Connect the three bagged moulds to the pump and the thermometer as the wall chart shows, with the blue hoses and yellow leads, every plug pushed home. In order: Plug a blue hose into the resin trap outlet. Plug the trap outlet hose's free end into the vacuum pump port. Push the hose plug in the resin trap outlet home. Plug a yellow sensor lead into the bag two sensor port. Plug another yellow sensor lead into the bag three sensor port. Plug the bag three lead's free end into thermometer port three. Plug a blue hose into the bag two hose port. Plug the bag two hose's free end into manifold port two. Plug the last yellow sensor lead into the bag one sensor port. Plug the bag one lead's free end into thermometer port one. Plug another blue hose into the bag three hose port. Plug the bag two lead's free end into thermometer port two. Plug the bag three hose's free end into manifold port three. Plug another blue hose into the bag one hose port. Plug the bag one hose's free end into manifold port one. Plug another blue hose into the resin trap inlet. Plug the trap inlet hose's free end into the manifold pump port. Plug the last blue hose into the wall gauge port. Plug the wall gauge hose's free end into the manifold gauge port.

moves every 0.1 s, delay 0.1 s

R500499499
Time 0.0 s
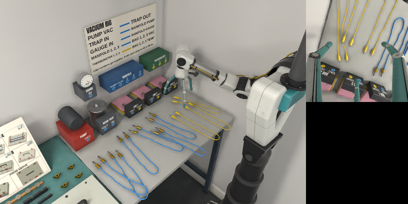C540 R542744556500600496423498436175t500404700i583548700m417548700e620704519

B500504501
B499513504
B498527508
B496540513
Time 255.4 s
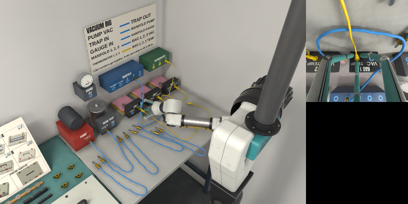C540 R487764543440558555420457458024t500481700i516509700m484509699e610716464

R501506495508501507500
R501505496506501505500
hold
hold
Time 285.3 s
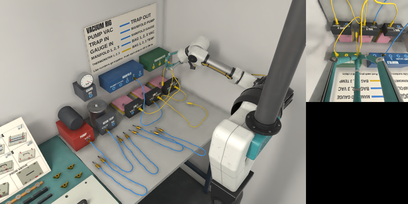C540 R524708579447572545416463461000t500495700i506504701m496503701e628687490

R501499498e474525488
Re485513494
R501499499
hold
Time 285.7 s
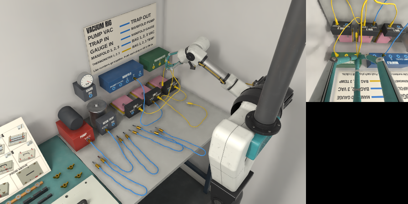C540 R524708579447572545416463461000t500495700i506504701m496503701e619697486

hold
hold
R499498499
R496497502
R493496507
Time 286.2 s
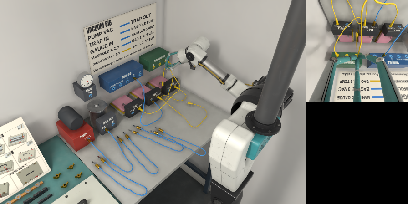C540 R524708579447572545416463461000t500495700i506504701m496503701e618697485

R488495512
R485495515
R485496514
R486498511
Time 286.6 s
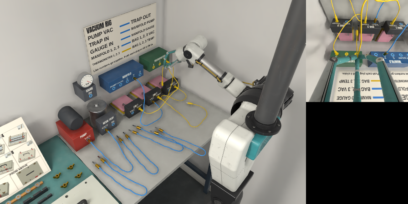C540 R521708582447572545416463461000t500495700i506504701m496503701e614695488

R485501504
R482505497
R481510491
R483512488
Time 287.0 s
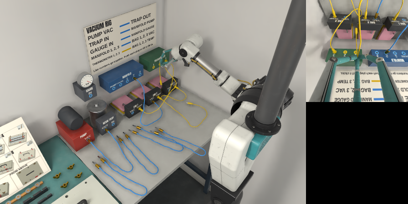C540 R516708585447572545416463461000t500495700i506504701m496503701e609694490

R492513485
R503513483
R511512481
R515511481
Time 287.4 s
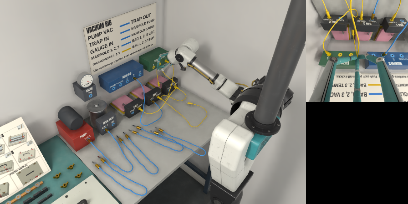C540 R512713581447572545416463461000t500495700i506504701m496503701e608697487

R516508481
R517508480
R517507481e520509486
R518507481e519508486
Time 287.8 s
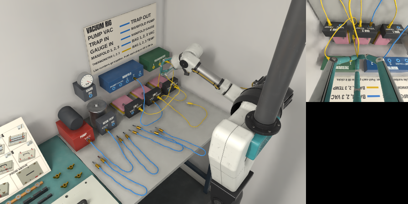C540 R517717576447572545416463461000t500495700i506504701m496503701e615701483

R516508482
R516510482
R515512483
R515513483
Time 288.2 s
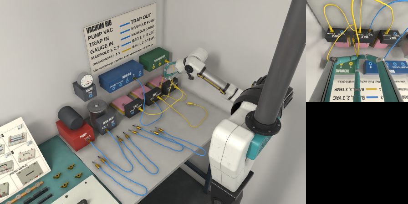C540 R522720570447572545416463461000t500495700i506504701m496503701e621703478

R514515484
R513516484
R512517485
R512518486
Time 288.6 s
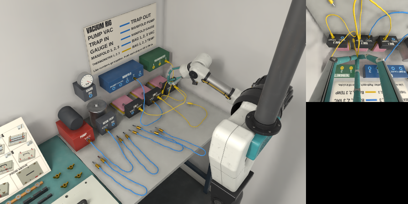C540 R527725565447572545416463461000t500495700i506504701m496503701e627706473

R511519487
R511520487
R510520488e509508483
R510521489
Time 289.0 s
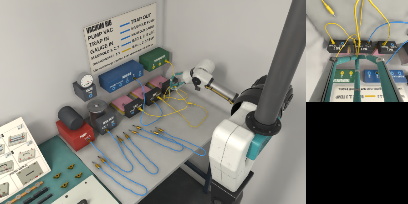C540 R531732561447572545416463461000t500495700i506504701m496503701e631708468

R508521490
R507522491
R506521492
R505518494
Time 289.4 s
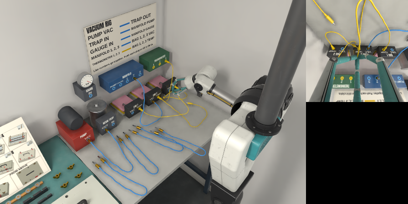C540 R534739558447572545416463461000t500495700i506504701m496503701e634710462

R504514495
R502510497
hold
hold
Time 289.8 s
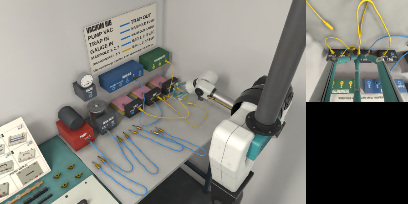C540 R535745557447572545416463461000t500495700i506504701m496503701e635712459

hold
R500499498
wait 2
R500494499
R500489501
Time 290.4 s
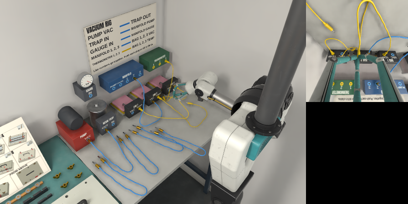C540 R535746557447572545416463461000t500495700i506504701m496503701e635712459

R500483502
R500480502
R500477501
R500475500
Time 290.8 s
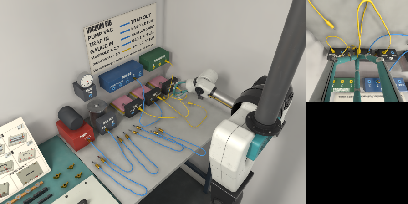C540 R535742558447572545416463461000t500495700i506504701m496503701e635711461

R500474499e501494509
R500473498e501494508
R500470496e502493508
R501468494e504492509
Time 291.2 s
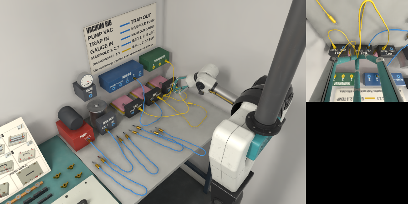C540 R535734558447572545416463461000t500495700i506504701m496503701e635709463

R501469492
R501473490
R501481488
R501488486
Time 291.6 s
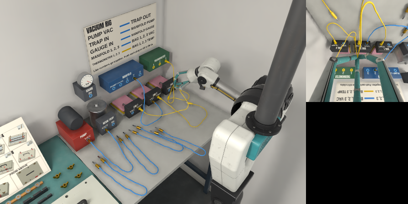C540 R536725556447572545416463461000t500495700i506504701m496503701e636707466

R500494483500501500500
R499497481500502500500
R498500477500503500500
R498501474501503500500
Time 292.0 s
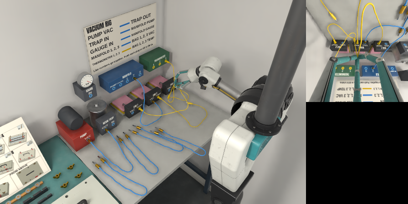C540 R536722552448572546415463462000t500495700i506504701m496503701e637707465

R498502473
R498502474501502500500
R499502478
R499502483
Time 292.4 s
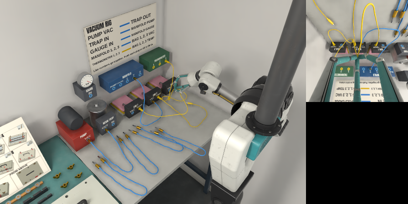C540 R535723544449572548414463464000t500495700i506504701m496503701e638710459

R499501489500501500500
R500500494
hold
hold
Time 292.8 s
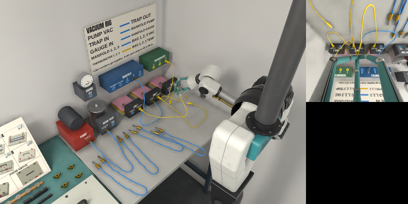C540 R535724540450572549414463465000t500495700i506504701m496503701e638711457

hold
hold
hold
hold
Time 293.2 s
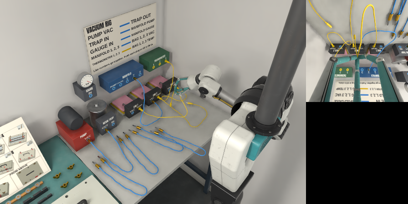C540 R535724540450572548414463465000t500495700i506504701m496503701e638711457

hold
hold
hold
hold
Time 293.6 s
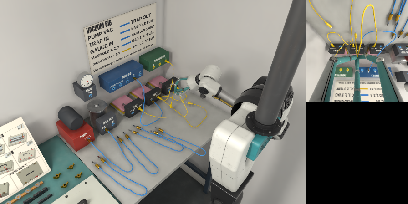C540 R535724540450572548414463465000t500495700i506504701m496503701e638711457

hold
hold
hold
hold
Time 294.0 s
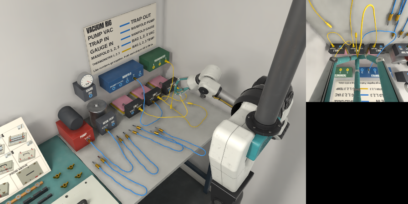C540 R535724540450572548414463465000t500495700i506504701m496503701e638711457

hold
hold
hold
hold
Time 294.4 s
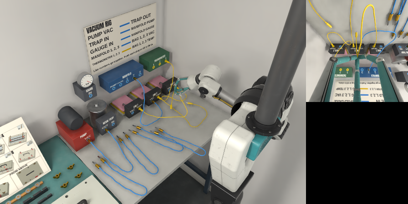C540 R535724540450572548414463465000t500495700i506504701m496503701e638711457

R495501499
R491504500e492504500
R487508501
R487511501
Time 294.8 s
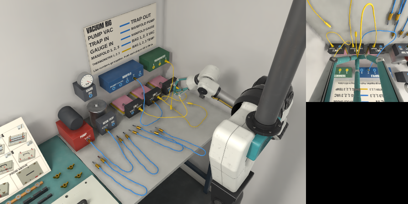C540 R533724540450572548414463465000t500495700i506504701m496503701e637712457

R490512500
R495513497
R502514493
R508514488
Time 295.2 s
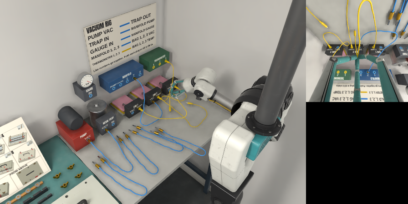C540 R530729540450572548414463465000t500495700i506504701m496503701e634714456

R512513485
R514512483
R514512484
R514512484
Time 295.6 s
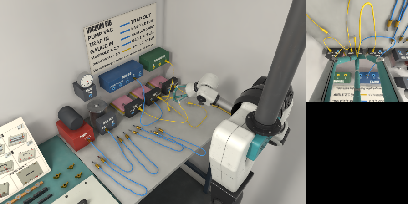C540 R534734536450572548414463465000t500495700i506504701m496503701e638714451

R513512484
R513511483
R513511484
R513512485e512500479
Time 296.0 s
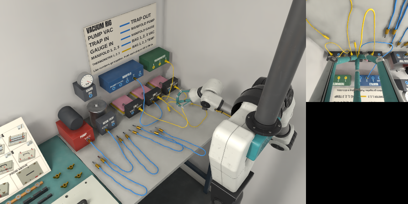C540 R539738531450572548414463465000t500495700i506504701m496503701e643715444

R512513485499500499500e511499481
R512514486498500499500e510499484
R511514486498500498500
R511515487498500498500
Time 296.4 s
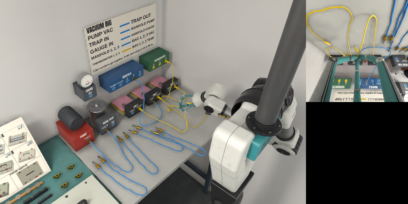C540 R543743527450573547414463465000t500495700i506504701m496503701e646715437

R510515487498500498500
R510516488498500498500
R510517489
R510518489
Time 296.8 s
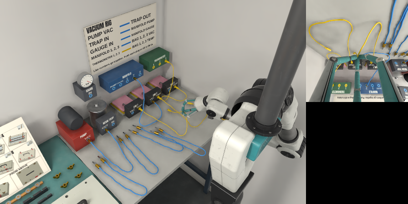C540 R546748523452575546413464466000t500495700i506504701m496503701e649714433

R509518489
R508518490
R507517491
R506515493
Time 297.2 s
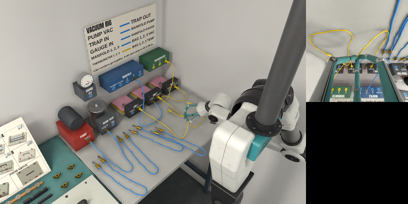C540 R549754520452575546413465466000t500495700i506504701m496503701e651714428

R504512494
R503509495
hold
hold
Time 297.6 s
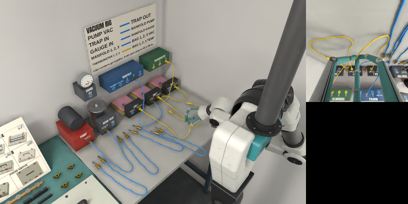C540 R551759518452575546413465466000t500495700i506504701m496503701e652714424

hold
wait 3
R499500500
hold
hold
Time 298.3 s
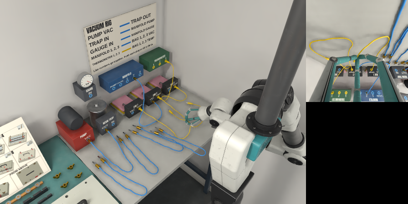C540 R551759518452575546413465466000t500495700i506504701m496503701e652714424

hold
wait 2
R499500500
R499502500
R498505500
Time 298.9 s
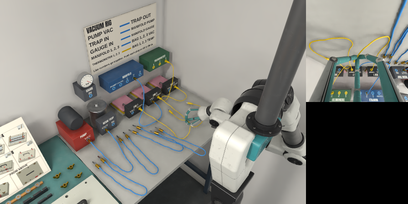C540 R551760518452575546413465466000t500495700i506504701m496503701e652714424

R498507500
R498508500
R498508500
R499506500
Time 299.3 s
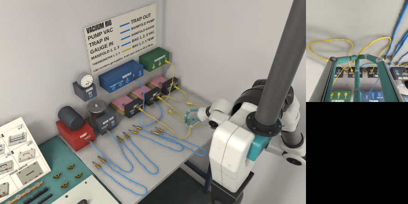C540 R551762519452575545413465466000t500495700i506504701m496503701e651714424

R499504500
Rt500502498i496497497m503497497
Rt500493499i504502499m494502499
Rt500487499i510505499m488506499
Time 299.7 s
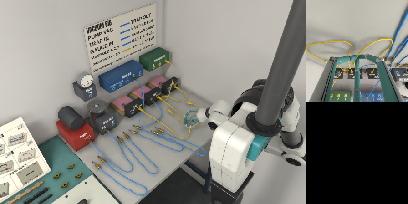C540 R550764519452575546413465466000t500495700i506504700m496503700e651715424

Rt500487500i510505500
Rt500493500m493504500
hold
hold
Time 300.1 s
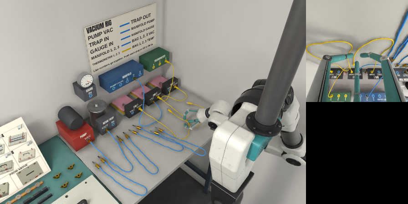C540 R550764519452575546413465466025t500480699i516510700m484509699e651715424

hold
hold
hold
R497493502
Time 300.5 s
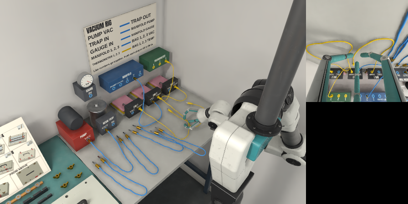C540 R550764519452575546413465466026t500480699i517510700m483509699e650715424

R494487506e496501509
R489482512
R486484516501501500500
R482489521502503501500
